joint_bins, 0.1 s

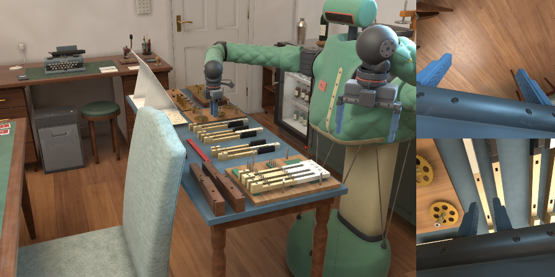R joints 89 59 -87 127 -89 92 -112, 605 -239 891, 0 0 -100, 0 100 0, 26. L joints 144 83 -117 91 97 -116 48, 597 751 1166, 1 0 -100, -64 77 0, 110. Torso joints 535. Camera 1270 1498 1557, -31 -86 -39, -94 35 -2

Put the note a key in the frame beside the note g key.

126 128 127 128 126 127 128 60 128 128 128 128 128 128 128 255 128
